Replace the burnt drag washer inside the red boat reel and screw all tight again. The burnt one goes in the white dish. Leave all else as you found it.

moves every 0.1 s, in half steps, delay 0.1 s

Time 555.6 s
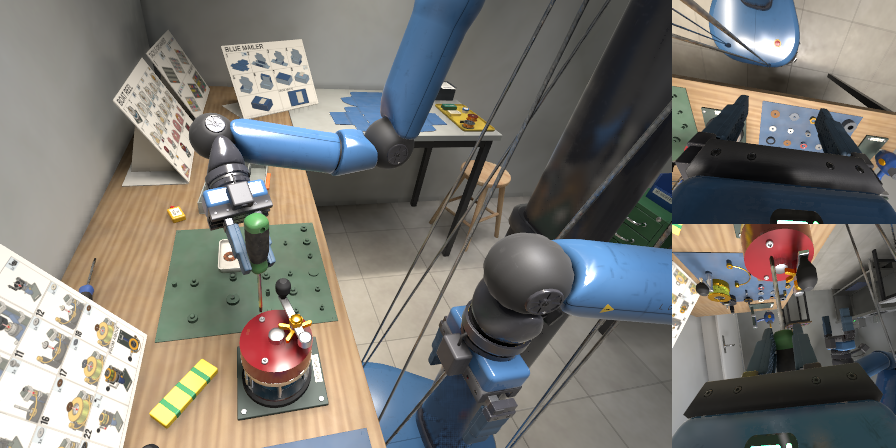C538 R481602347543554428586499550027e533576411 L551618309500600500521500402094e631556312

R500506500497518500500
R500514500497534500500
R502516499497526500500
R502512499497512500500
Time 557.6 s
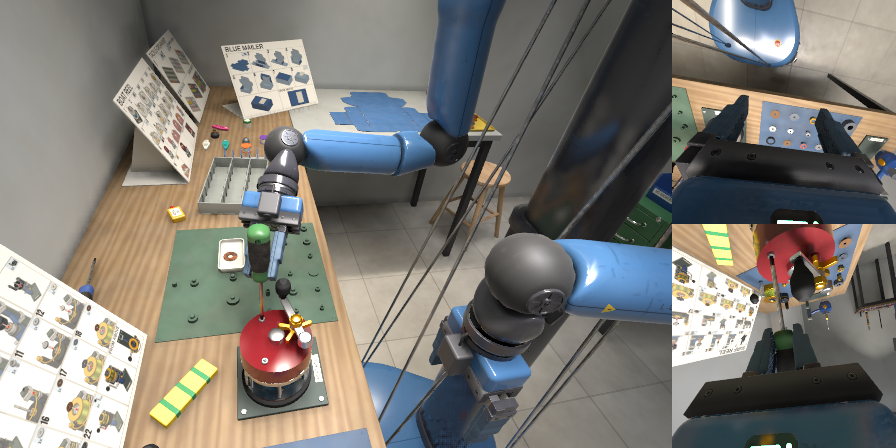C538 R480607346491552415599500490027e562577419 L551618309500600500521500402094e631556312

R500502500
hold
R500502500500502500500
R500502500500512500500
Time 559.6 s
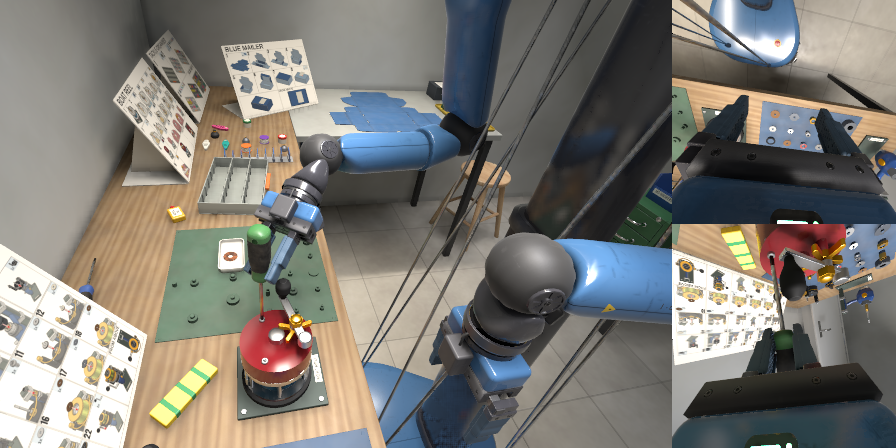C538 R480607346465552422591501460027e572574427 L551618309500600500521500402094e631556312

hold
R500504500502512499500
R500502500500522500500
R501502502500518500500
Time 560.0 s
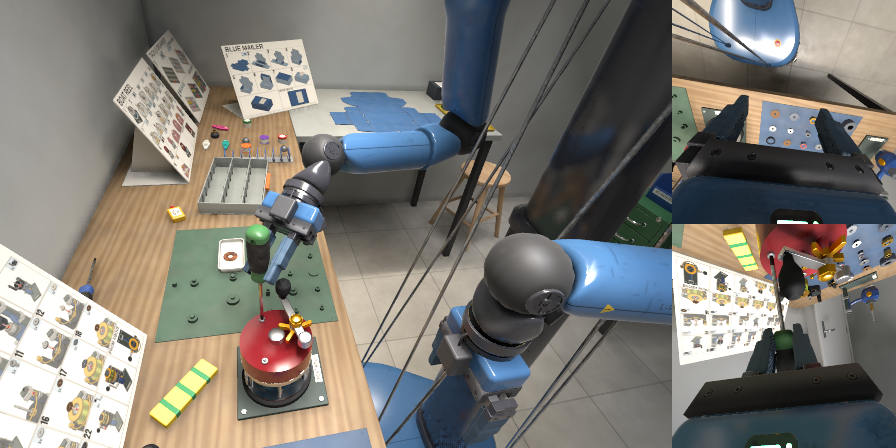C538 R480607346462553424590501456027e573574428 L551618309500600500521500402094e631556312

hold
hold
hold
R497504502500498497500
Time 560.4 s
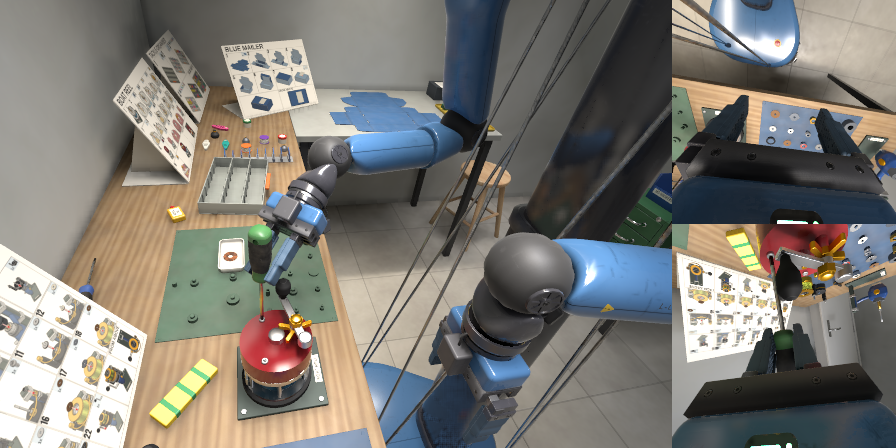C538 R480607346459553425588501452027e574573430 L551618309500600500521500402094e631556312

R498502501500492497500
R500502503500494500500
R501502502
hold
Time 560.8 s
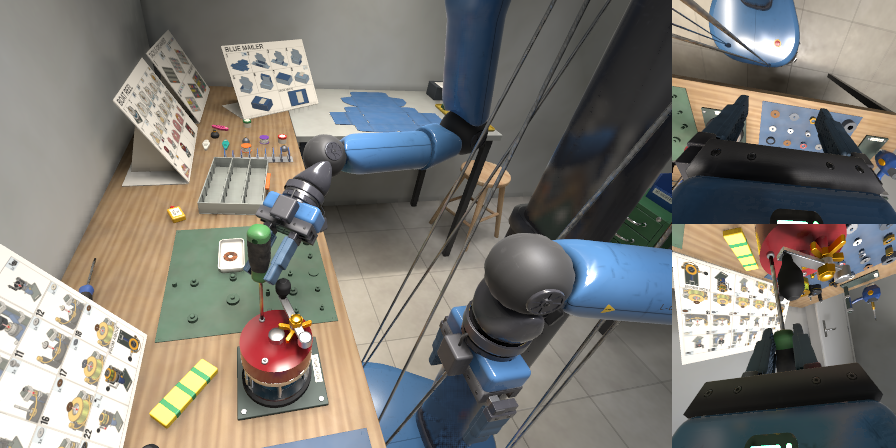C538 R480607346462552423590500456027e573574428 L551618309500600500521500402094e631556312

hold
R500482500
R498460504
R489444524
R482446548
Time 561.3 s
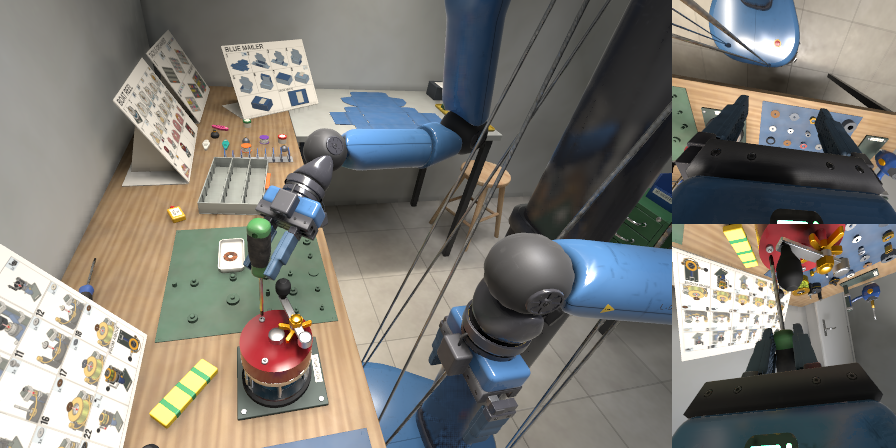C538 R480601348462553424590500456027e574574427 L551618309500600500521500402094e631556312

R476468570503500498500
R472492586508502497500
R475514591517506492500
R483530588527512486500
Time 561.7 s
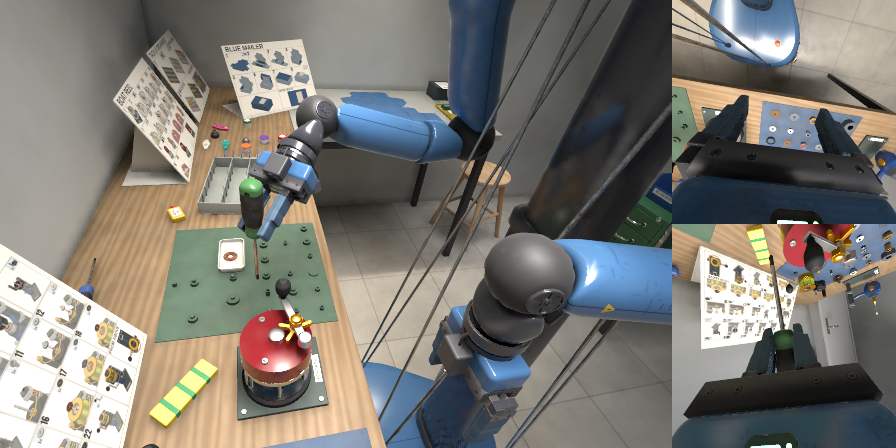C538 R475596361463555425590500455027e575574420 L551618309500600500521500402094e631556312

R490542584537516479500
R496548585543520474500
R500552584544520472500
R500552584545520469500
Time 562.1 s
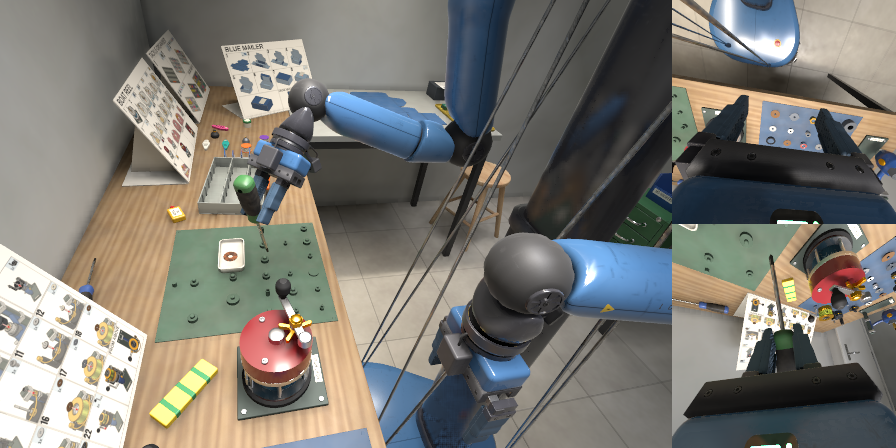C538 R473604380466577446584499446027e571575417 L551618309500600500521500402094e631556312

R499554582542520466500
R499554582541520465500
R498552581539518466500
R500546574535518467500
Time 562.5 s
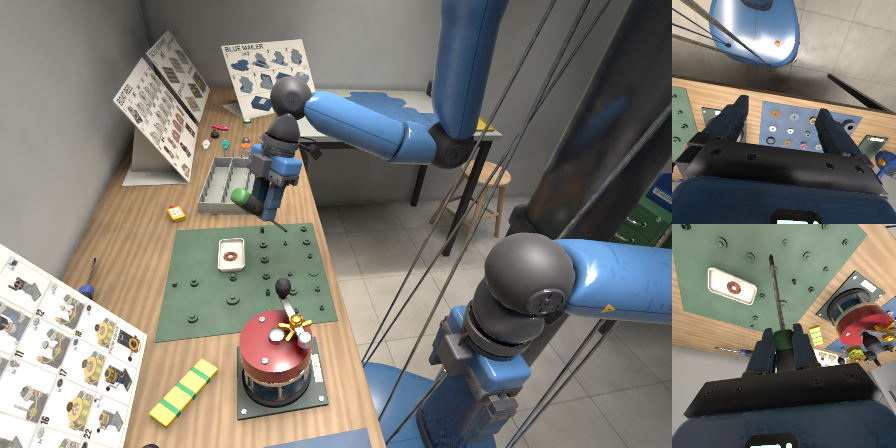C538 R473618401484597482574499432027e559577416 L551618309500600500521500402094e631556312

R501534556526514474500
R500522536518508483500
R501510517509504493500
hold
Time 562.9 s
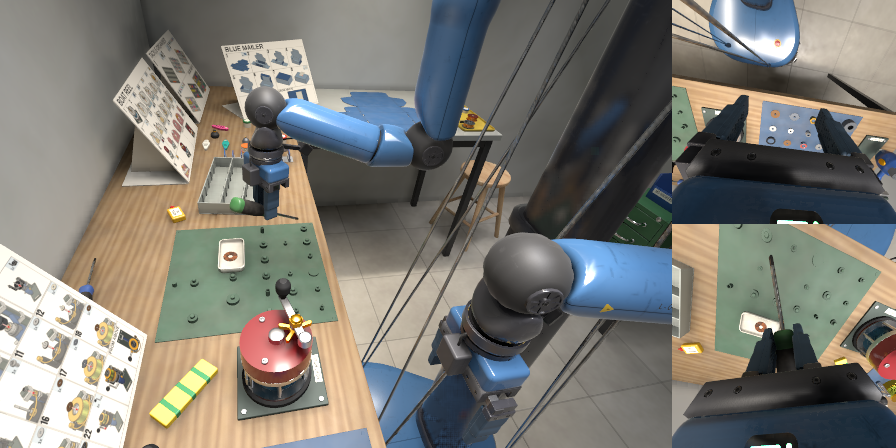C538 R473624411499600499567500426027e552578415 L551618309500600500521500402094e631556312

hold
hold
B500496500
B500490500
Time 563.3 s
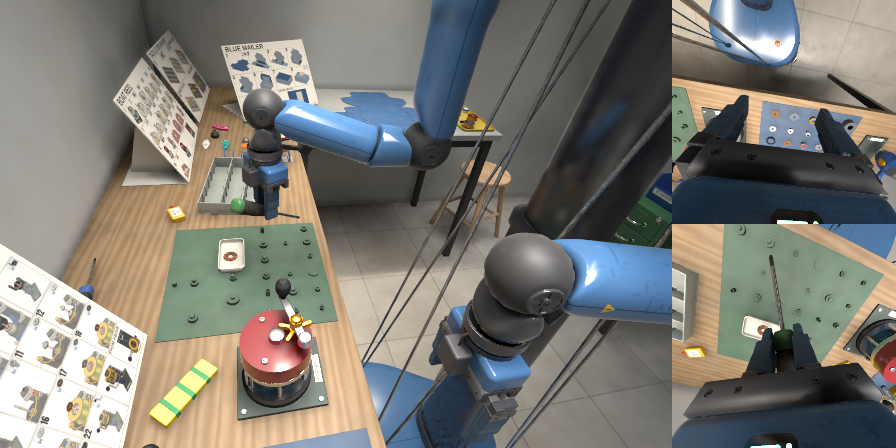C538 R473624412500600500567500426027e552578416 L551618309500600500521500402094e630556312

R500500503 B500484500
B500477500
B500470500
B501465500
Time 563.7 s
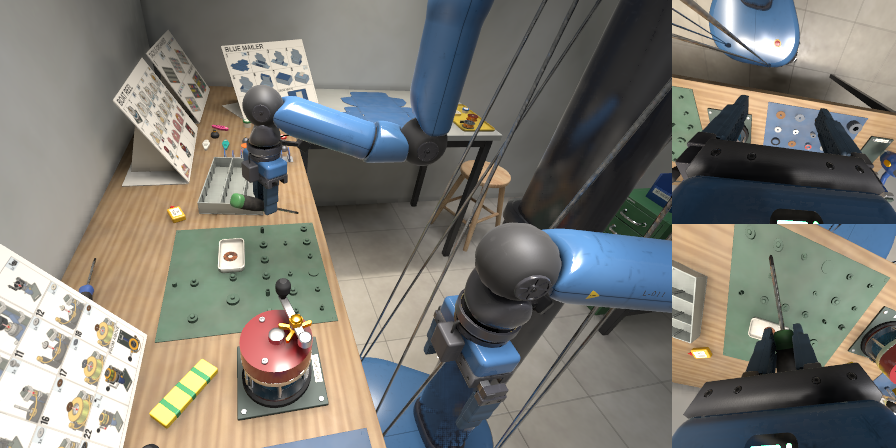C538 R472624417500600500567500426027e551578422 L550618315500600500521500402094e629556318

B501460500
B500456501
B500452501
B501449500
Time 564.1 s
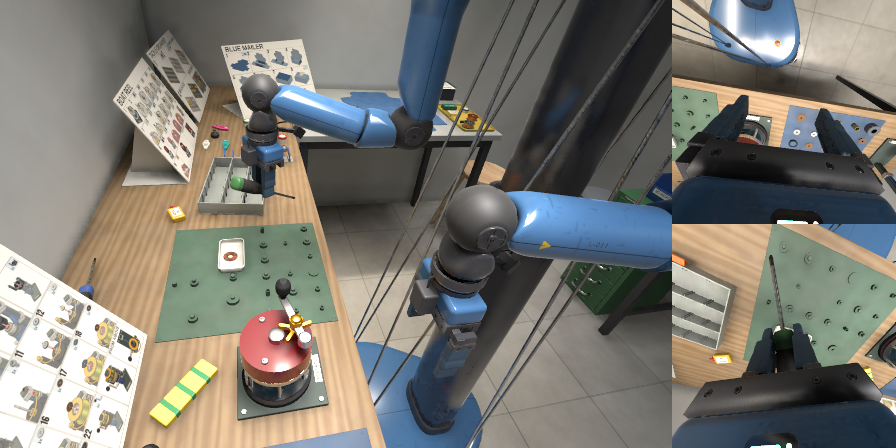C538 R468625435500600500567500426027e547578439 L546618332500600500521500402094e625556336

B501446500
B500445501
B500444501
B500444500
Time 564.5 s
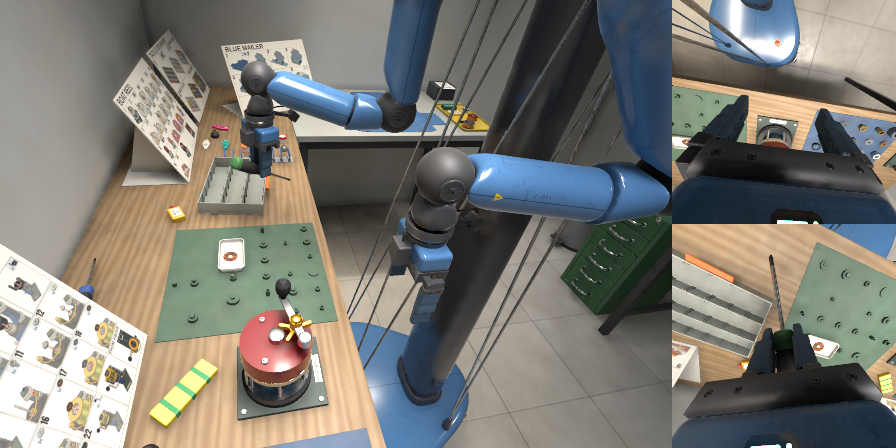C538 R462625458500600500567500426027e542578462 L541618355500600500521500402094e620556358

B500445500
B500447500
B501449500
B501453500
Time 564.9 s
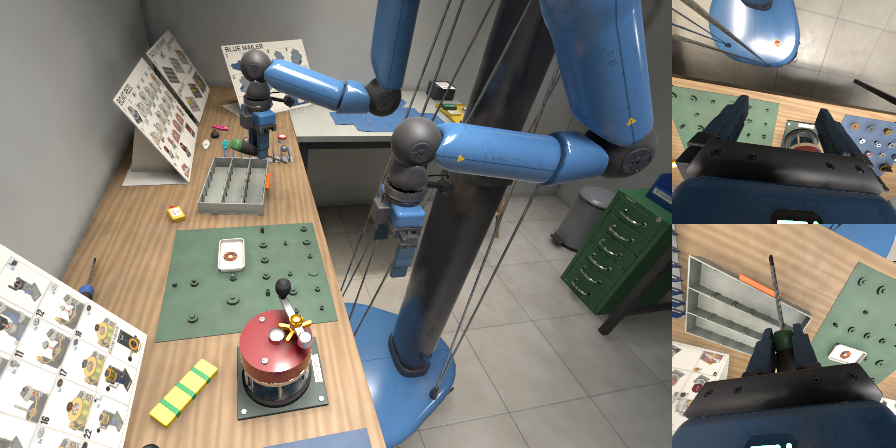C538 R457625482500600500567500426027e536578486 L536618380500600500521500402094e615556382

B500457501
B500461501
B501466500
B500473500
